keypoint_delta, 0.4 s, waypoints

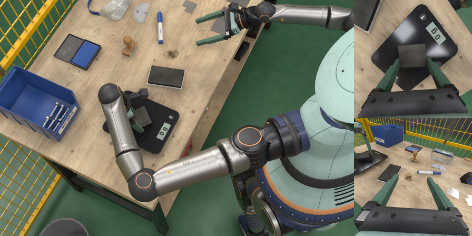R 6 1279 899, -91 41 0, 0 0 100, 80. L -212 1350 607, 18 98 9, 43 1 -90, 70. Camera 1391, -5 91 41, 100 6 0

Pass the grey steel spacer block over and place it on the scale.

R500499499500501502502501502 L500505499496500509504500491
